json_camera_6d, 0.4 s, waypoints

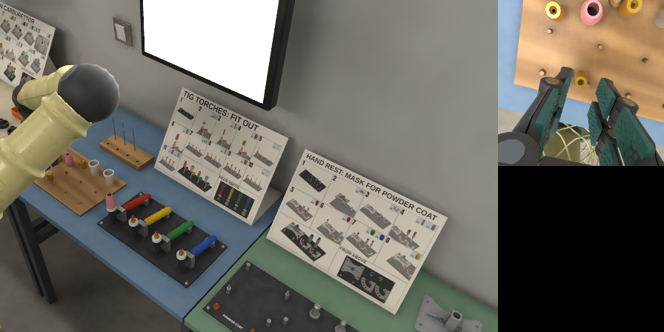R -646 -18 1376, -10 76 64, 81 43 -39, 29. Base. Camera 1026, 10 -76 -64
{"arm": {"position": [-0.646, -0.018, 1.376], "rotation": [0.575, -0.480, 0.663, 0.813, 0.431, -0.393], "gripper": 0.029}, "base": [0.000, 0.000, 0.000]}

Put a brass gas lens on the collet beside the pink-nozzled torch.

{"arm": {"position": [-0.648, 0.002, 1.393], "rotation": [0.575, -0.483, 0.661, 0.812, 0.434, -0.389], "gripper": 0.029}, "base": [0.000, 0.000, 0.000]}
